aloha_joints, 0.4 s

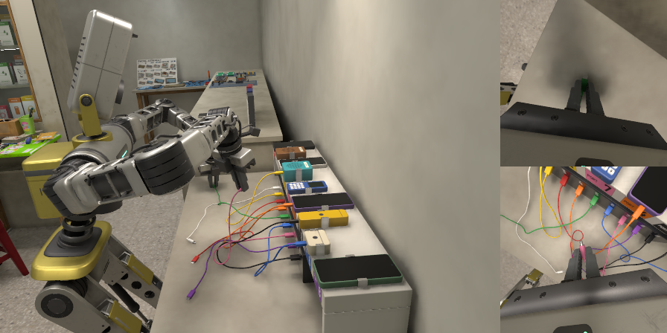R joints 112 35 -96 108 101 -77 31, 434 -67 189, 20 19 -96, 67 -74 -1, 9. L joints 99 70 -115 122 76 -91 157, 339 354 17, -7 30 -95, 97 25 0, 11. Torso joints 333. Base. Camera 393 -988 610, 7 93 -37, 99 -10 -6
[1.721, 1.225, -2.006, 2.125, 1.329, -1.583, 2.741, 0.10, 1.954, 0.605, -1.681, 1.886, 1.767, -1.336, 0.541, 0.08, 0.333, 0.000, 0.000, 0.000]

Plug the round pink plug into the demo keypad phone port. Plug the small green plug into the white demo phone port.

[1.730, 1.228, -2.002, 2.128, 1.337, -1.592, 2.738, 0.00, 1.975, 0.460, -1.754, 1.780, 1.710, -1.309, 0.872, 0.00, 0.329, 0.000, 0.000, 0.000]
